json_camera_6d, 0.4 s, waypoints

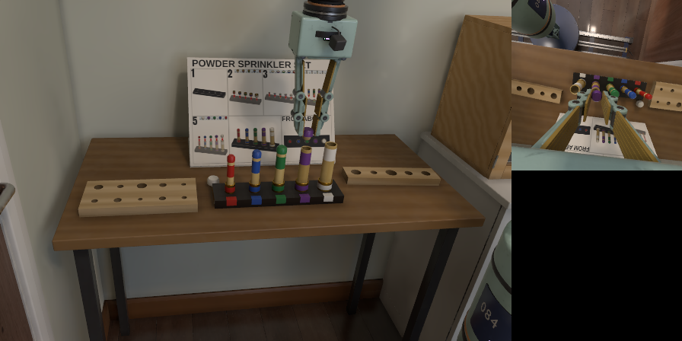R 122 -107 977, -7 87 48, -98 2 -18, 26. Base. Camera 1368, 6 -87 -48
{"arm": {"position": [0.122, -0.107, 0.977], "rotation": [0.169, 0.490, -0.855, -0.983, 0.018, -0.184], "gripper": 0.026}, "base": [0.000, 0.000, 0.000]}

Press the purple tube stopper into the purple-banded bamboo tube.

{"arm": {"position": [0.124, -0.091, 0.986], "rotation": [0.170, 0.488, -0.856, -0.983, 0.030, -0.179], "gripper": 0.000}, "base": [-0.001, 0.000, 0.000]}
